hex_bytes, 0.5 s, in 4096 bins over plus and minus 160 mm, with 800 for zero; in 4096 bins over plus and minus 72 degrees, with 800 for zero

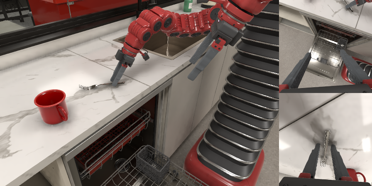R -108 447 729, -48 87 -15, 30 0 -95, 29. L 146 247 477, -41 90 13, 25 -3 97, 80. Camera 1375, 0 57 82, 100 0 0

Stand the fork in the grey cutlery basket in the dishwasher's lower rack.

8108058107FF804800FFF800800800800800800000
